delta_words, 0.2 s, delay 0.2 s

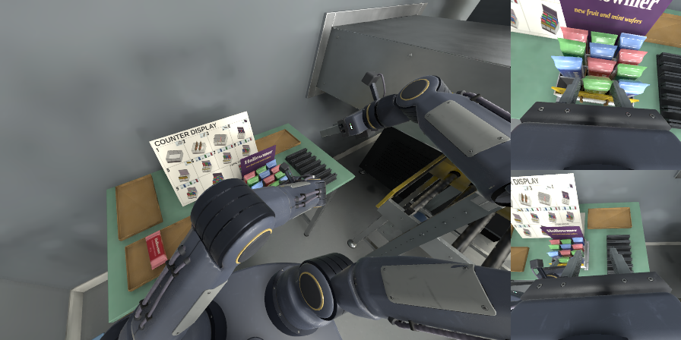R 238 318 450, -40 71 58, 82 -1 57, 52. L 75 562 402, -40 70 59, 82 -2 57, 57. Base. Camera 1534, 0 75 66, 100 0 0

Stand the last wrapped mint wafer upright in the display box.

R right 0 L up 19 away 1 tipaway 0 open 7 B500500500
